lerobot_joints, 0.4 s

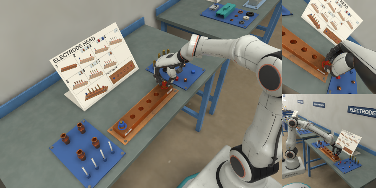R joints 23 2 118 28 40 -72, 580 -118 63, 0 1 -100, 98 20 0, 15, tips 22 48 176, 34 85 177, 9 85 178, -14 58 80, -31 59 73. Torso joints 408. Base. Camera 46 449 826, 54 -41 -73, -66 -75 -7
{"j1.pos": 23.2, "j2.pos": 2.0, "j3.pos": 117.6, "j4.pos": 27.8, "j5.pos": 40.4, "j6.pos": -72.2, "grip.pos": 11, "thumb_x.pos": 21.6, "thumb_y.pos": 48.3, "thumb_z.pos": 175.8, "index_x.pos": 34.1, "index_y.pos": 84.5, "index_z.pos": 177.4, "middle_x.pos": 8.9, "middle_y.pos": 85.1, "middle_z.pos": 177.6, "ring_x.pos": -14.2, "ring_y.pos": 58.3, "ring_z.pos": 80.5, "little_x.pos": -30.8, "little_y.pos": 58.6, "little_z.pos": 73.1, "t1.pos": 407.7, "forward.pos": 0.0, "left.pos": 0.0, "turn_left.pos": 0.0}

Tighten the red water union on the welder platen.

{"j1.pos": 17.8, "j2.pos": -2.0, "j3.pos": 121.8, "j4.pos": 9.5, "j5.pos": 28.3, "j6.pos": -31.4, "grip.pos": 0, "thumb_x.pos": 23.4, "thumb_y.pos": 73.8, "thumb_z.pos": 166.3, "index_x.pos": 31.2, "index_y.pos": 72.1, "index_z.pos": 172.9, "middle_x.pos": 7.9, "middle_y.pos": 71.5, "middle_z.pos": 171.6, "ring_x.pos": -14.4, "ring_y.pos": 61.4, "ring_z.pos": 79.0, "little_x.pos": -30.3, "little_y.pos": 58.5, "little_z.pos": 72.8, "t1.pos": 407.8, "forward.pos": 0.0, "left.pos": 0.1, "turn_left.pos": 0.0}
